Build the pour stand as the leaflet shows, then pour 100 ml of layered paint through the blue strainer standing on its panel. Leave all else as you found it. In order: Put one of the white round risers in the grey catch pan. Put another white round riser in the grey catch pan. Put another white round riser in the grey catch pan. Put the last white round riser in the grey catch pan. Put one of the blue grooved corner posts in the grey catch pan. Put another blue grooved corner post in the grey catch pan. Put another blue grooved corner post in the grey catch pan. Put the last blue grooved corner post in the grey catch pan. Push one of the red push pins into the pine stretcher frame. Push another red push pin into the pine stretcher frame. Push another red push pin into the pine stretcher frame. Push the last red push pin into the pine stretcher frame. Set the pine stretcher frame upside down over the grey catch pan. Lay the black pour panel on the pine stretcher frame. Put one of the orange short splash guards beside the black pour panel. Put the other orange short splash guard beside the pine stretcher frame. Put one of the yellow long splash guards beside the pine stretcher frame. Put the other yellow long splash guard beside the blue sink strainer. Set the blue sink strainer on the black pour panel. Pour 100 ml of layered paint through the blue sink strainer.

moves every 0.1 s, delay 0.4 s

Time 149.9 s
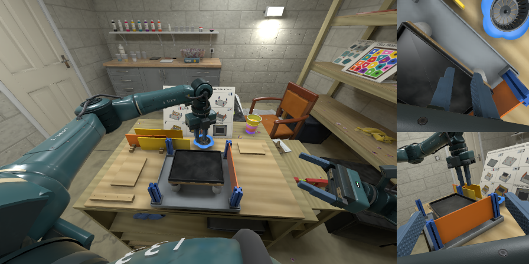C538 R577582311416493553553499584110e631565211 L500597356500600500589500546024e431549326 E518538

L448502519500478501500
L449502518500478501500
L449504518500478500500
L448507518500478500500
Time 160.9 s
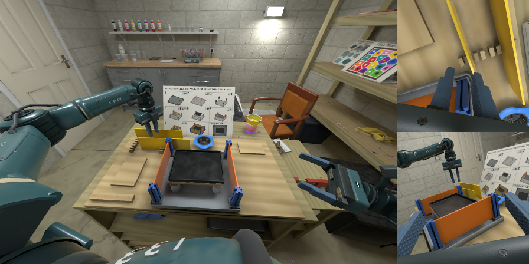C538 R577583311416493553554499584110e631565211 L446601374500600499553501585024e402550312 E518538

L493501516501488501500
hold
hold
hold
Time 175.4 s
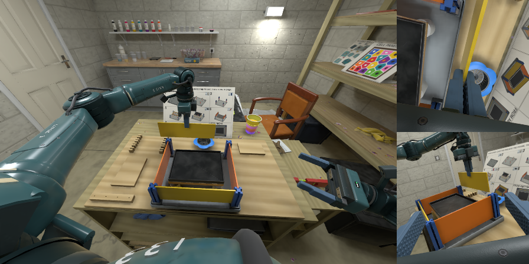C538 R577583311416493553554499584110e631564211 L490590373500600500505500600003e430544326 E518538

L502498500
hold
hold
L500500494500500499500
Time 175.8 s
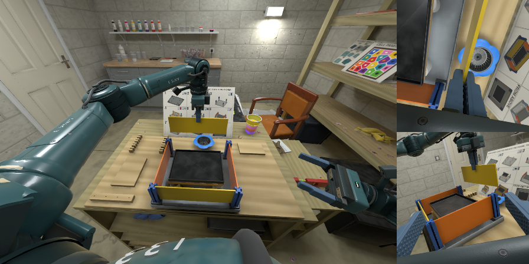C538 R577583311416493553554499584110e631564211 L501584373500600500505500600003e442540327 E518538

L500501488500500498500
L499502484500500498500
L498502482499500497500
L498502482499500497500
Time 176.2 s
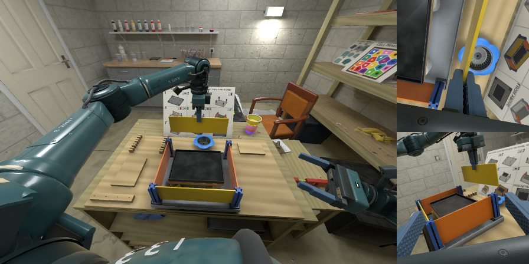C538 R577583311416493553554499584110e631564211 L501584373500600500505500600003e442540327 E518538

L499503485
L500505492500500499500
L500506498
L499506500
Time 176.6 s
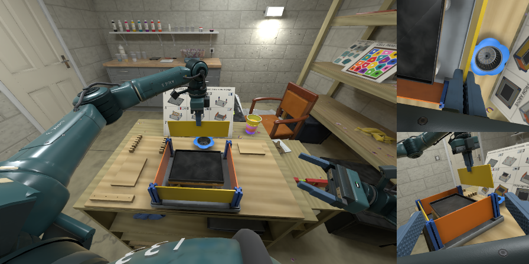C538 R577583311416493553554499584110e631564211 L501584366504600500505500600003e436542327 E518538

L498506500500500502500
L500505500500500504500
L503505500500500504500
L503506500500500503500
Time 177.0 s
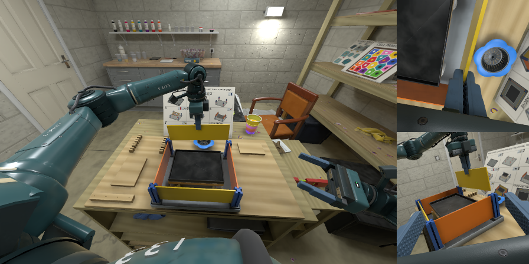C538 R577583311416493553554499584110e631564211 L501587363506600500505500600003e433543326 E518538

L501507500
L501505500
hold
hold
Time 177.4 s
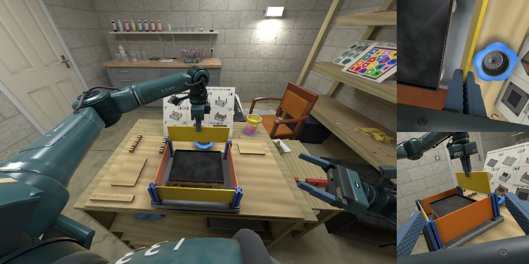C538 R577583311416493553554499584110e631564211 L501589363501600500505500600003e435544327 E518538

hold
L500506500
L500515500
L499525500
L499532500
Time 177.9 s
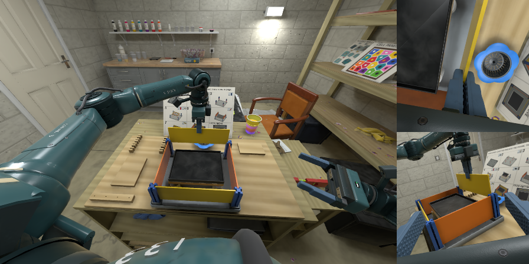C538 R577583311416493553554499584110e631564211 L501591363500600500505500600003e436545327 E518538

L500531500
L500526499
L500517499
L500509500
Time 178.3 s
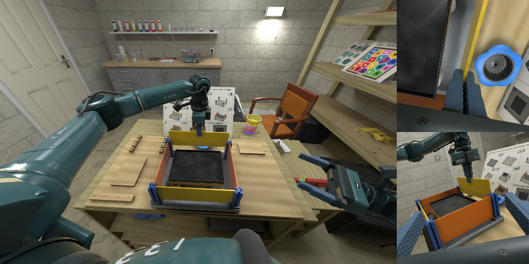C538 R577583311416493553554499584110e631564211 L501597363500600500505500600003e435547327 E518538

hold
hold
R500495500 L500501500500500500515
R500490500 L500500500500500500513
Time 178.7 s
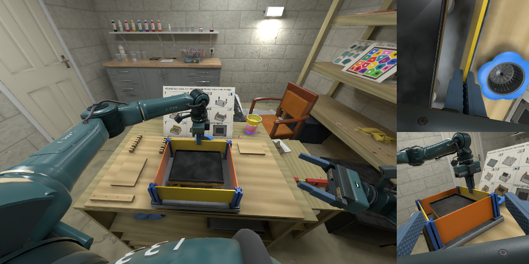C538 R577583311416493553554499584110e631564211 L501609362500600500505500600003e435553326 E518538

R500489500 L500498500
R499489500 L500493500
L500481500
R500498500 L500471500
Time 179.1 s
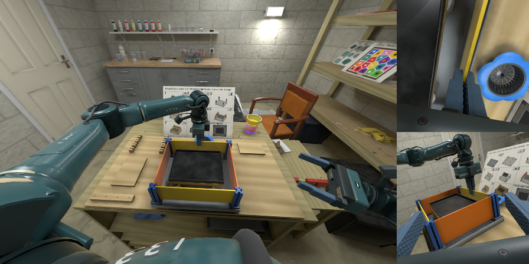C538 R577582311416493553554499584110e632564211 L501609362500600500505500600006e435553326 E518538

L500471500
L500478500
L500488500
hold
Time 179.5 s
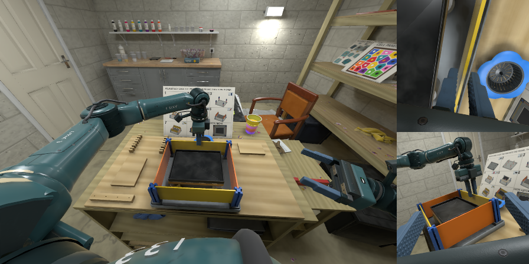C538 R577578311416493553554499584110e632562210 L501605362500600500505500600016e435551326 E518538

hold
hold
L500500500 B500499506
B499496516
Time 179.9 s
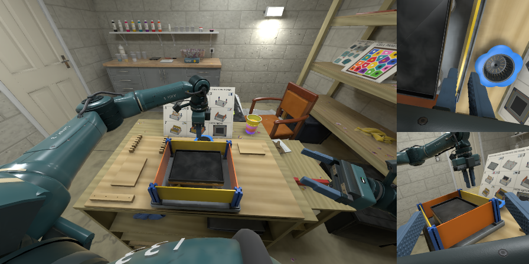C538 R577578311416493553554499584110e632562211 L501596362500600500505500600016e435547327 E518538

B499492528
B499489538
B499486548
B499484556
B499482563
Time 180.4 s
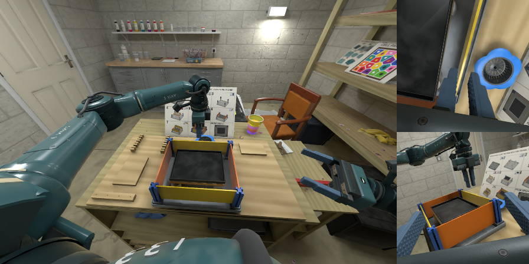C538 R577578311416493553554499584110e632562210 L501596362500600500505500600016e435547326 E518538

B498481570
B498480574
B499479576
B499478576
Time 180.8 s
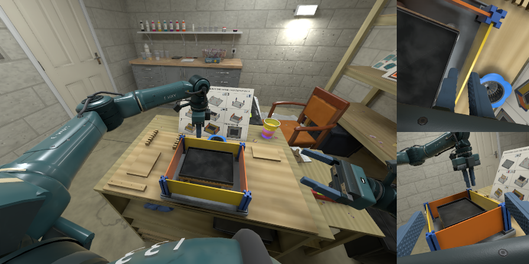C538 R577578311416493553553499584110e632562210 L501596362500600500505500600016e435547327 E518538

L501500500 B498479576
B498480573
B499481568
B499482562
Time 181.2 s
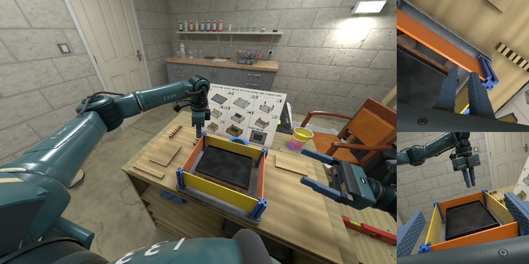C538 R577578311416493553553499585110e632562211 L501596362500600500505500600016e435547327 E518538

B499484556
B499487547
B499490536
B499493526
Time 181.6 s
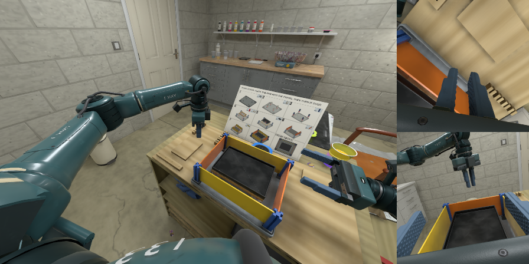C538 R577578311416493553553499585110e632562211 L501596362500600500505500600016e435547327 E518538

B499496515
hold
hold
hold
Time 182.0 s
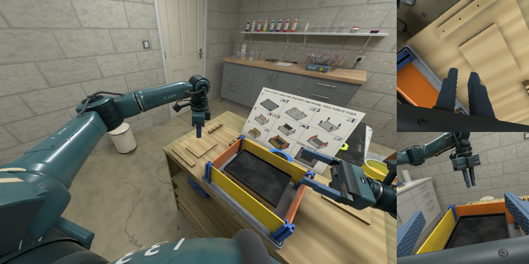C538 R577578311416493553553499585110e632562210 L501596362500600500505500600016e435547327 E518538

hold
hold
E486500
E458500
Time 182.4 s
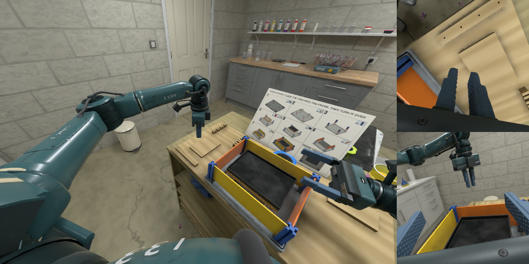C538 R577578311416493553553499584110e632562211 L501596362500600500505500600016e435547327 E518538

E426500
E404500
E401500
E420500
E451500
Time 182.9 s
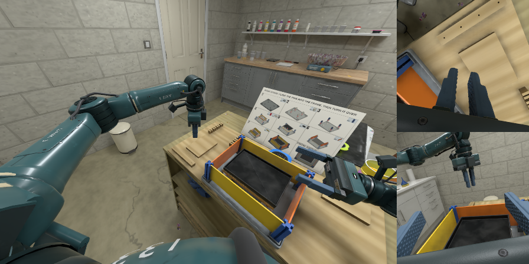C538 R571578316413493548548499587110e633562218 L493596362500600500499500600016e429547322 E515538

hold
hold
hold
hold
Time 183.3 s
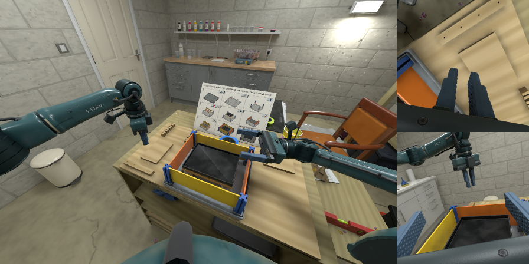C538 R531578336401493510510499599110e626562271 L441596348500600500460500592016e398547287 E492538

hold
hold
R500502505503500495460
R500504510506499489460
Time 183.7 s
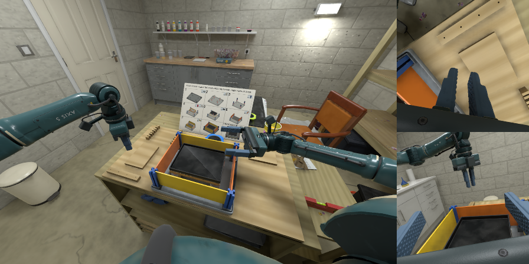C538 R523578338400493502502499600110e622562281 L432596343500600500453500588016e394547279 E487538

R499507517511499482460
R500511523514498476460
R501514526516496473460
R502516527516495472466
R503517528515493472500
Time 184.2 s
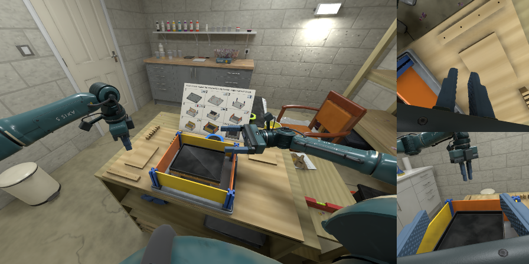C538 R522579341400504501501492600093e622561282 L432596343500600500453500588016e394547279 E487538

R503517528514491472500
R504518527514490472500
R505517527513489472500
R505516528512488471500e469485530
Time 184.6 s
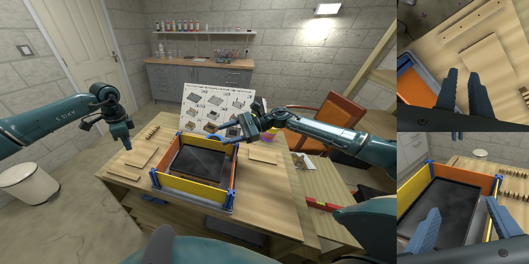C538 R523585353410543501487471595058e617558290 L432596343500600500453500588016e394547279 E487538

R505516528511487471500e465483530
R505518527509485472500
R506522527507484472500
R506528527505484473500
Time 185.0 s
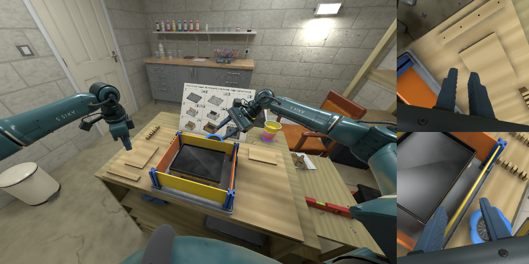C538 R525593365435576500458465584046e606555303 L432596343500600500453500588016e394547279 E487538

R505532525504484474500
R504527518502487480500
R503518512501492487500
R502510506501496493500
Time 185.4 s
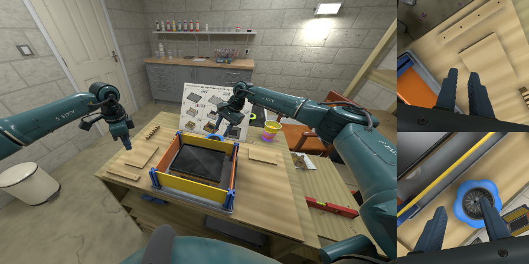C538 R527601377472596500429480567046e589549316 L432595343500600500453500588016e394547279 E487538

hold
hold
hold
hold
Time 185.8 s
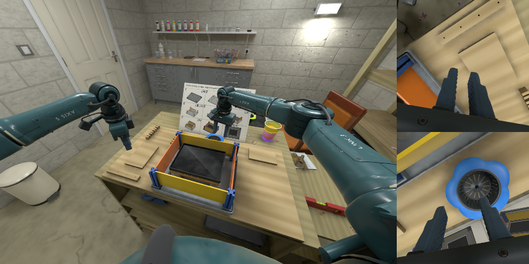C538 R529611385499600500416499554046e571549322 L432595343500600500453500588016e394547279 E487538

hold
R500501500
hold
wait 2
R502506498
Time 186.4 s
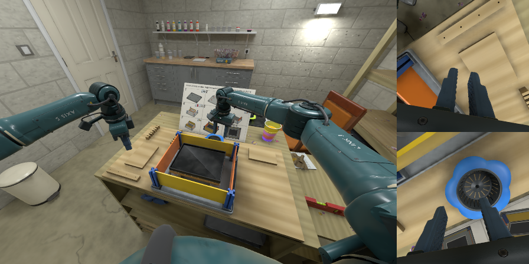C538 R529611385499600500416499554046e569549322 L432595343500600500453500588016e394547279 E487538

R505513497
R507520496
R507523495
R505523497
R502519499
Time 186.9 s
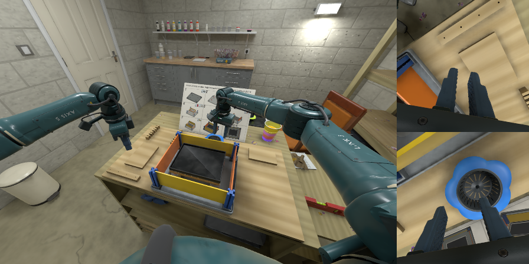C538 R529612384499600500416499554046e570550322 L432595343500600500453500588016e394547279 E487538

R500513500
R500507500
R500503500
hold
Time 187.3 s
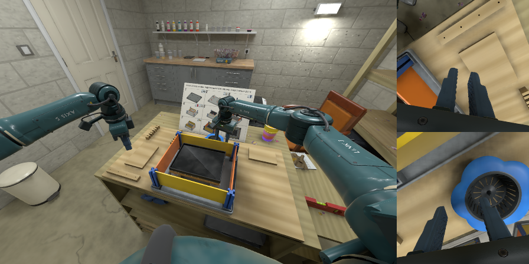C538 R532622383499600500416499554046e572554321 L432595343500600500453500588016e394547279 E487538

hold
R500500500500499500460
R500500500500499500460
R500500500500500500460
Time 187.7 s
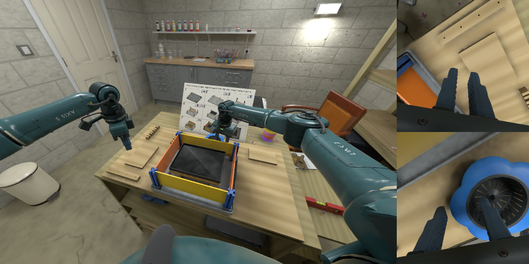C538 R532626383499600500416499554046e571556321 L432595343500600500453500588016e394547279 E487538

R500500500500500500465
hold
hold
hold
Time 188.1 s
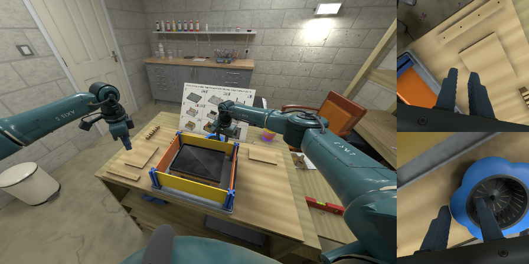C538 R532626383499600500415499553030e571556321 L432595343500600500453500588016e394547279 E487538

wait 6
R500498500
R500492500
R499480500
R500468500
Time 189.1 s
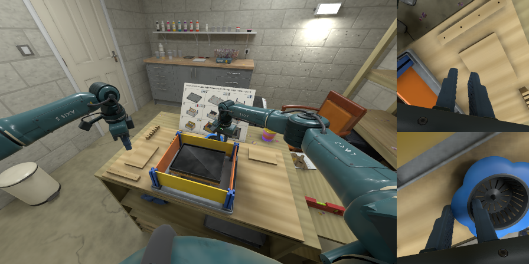C538 R532625383499600501415499553026e572556321 L432595343500600500453500588016e394547279 E487538

R501457500
R500452499
R497453496500499500500
R495459490500497500500
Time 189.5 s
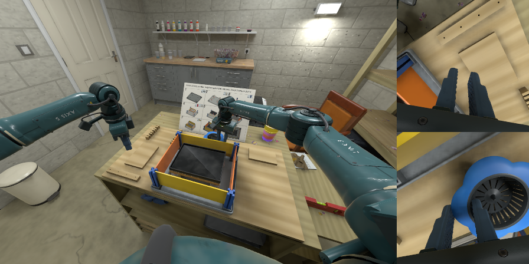C538 R532619383499600500415499553026e572554321 L432595343500600500453500588016e394547279 E487538

R491472478500492500500
R485484466499488500500
R481493458499486500500
R479496454500484500500
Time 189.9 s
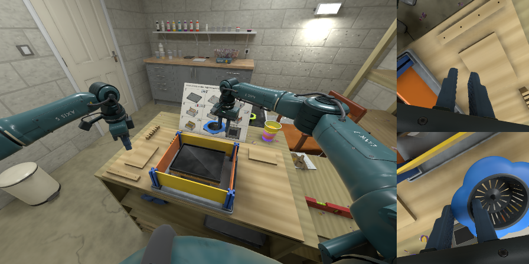C538 R531599381499600501414499552026e575545321 L432595343500600500453500588016e394547279 E487538

R478498453500483500500
R479501454499484500500
R481510458499485500500e503502499
R483517463499487500500e499504500
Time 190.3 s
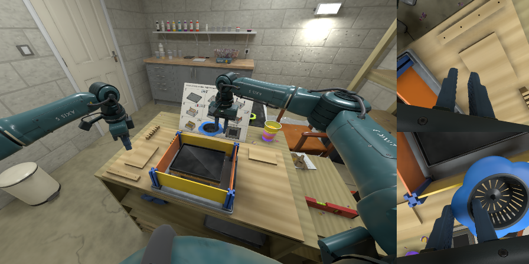C538 R524593366500600501406499535026e582541319 L432595343500600500453500588016e394547279 E487538

R487517472499491500500
R491514482499494501500
R496508492
R499503498500499500500
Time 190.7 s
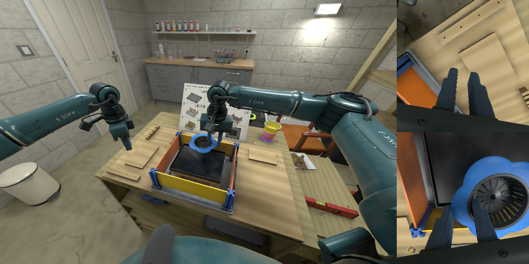C538 R516596347500600501401500512026e585542318 L432596343500600500453500588016e394547279 E487538

hold
hold
hold
hold
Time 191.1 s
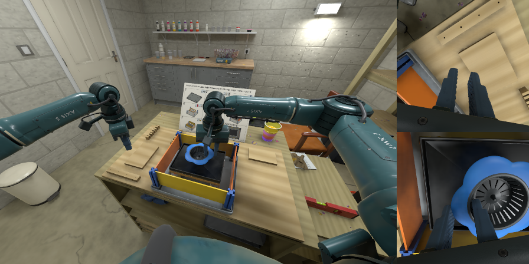C538 R512600340499600500400499504026e584544318 L432595343500600500453500588016e394547279 E487538

hold
R500499500
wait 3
R500503500500500501500
R501508500
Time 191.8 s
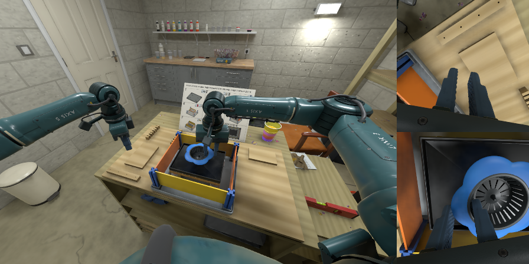C538 R512600340500600501400500504026e584544318 L432596343500600500453500588016e394547279 E487538

R501512500500500501500
R501514499500500502500
R500511499
R500506500
hold
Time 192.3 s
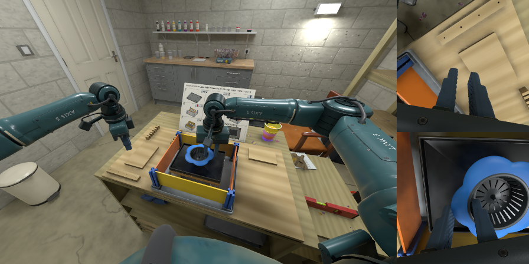C538 R513602340499600501400499504026e584544318 L432596343500600500453500588016e394547279 E487538

R500502500
hold
hold
R500501500500500499518 L496499491
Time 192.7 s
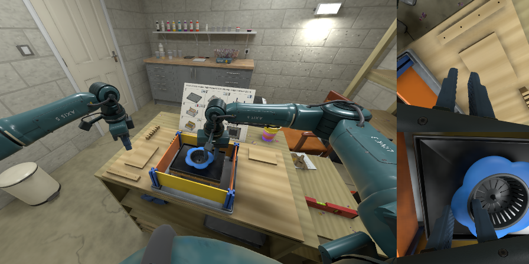C538 R513606340497600501400497504026e585547317 L432595343500600500453500588016e394547279 E487538

L491497481
R500500500 L483495468
R500497500 L479494457
R500490500 L477493452
R501483500500501500540 L476492451
R505478502501504501540 L475493450
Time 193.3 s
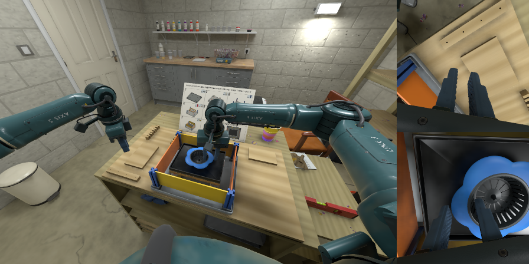C538 R513606340497600500400497504038e585547317 L430595339500600500453500588016e390547275 E487538

R510477506503508503540 L476493450
R521483512505516505540 L477493451
R531491517507524507533 L478493453
R537497519508528509500 L483494464
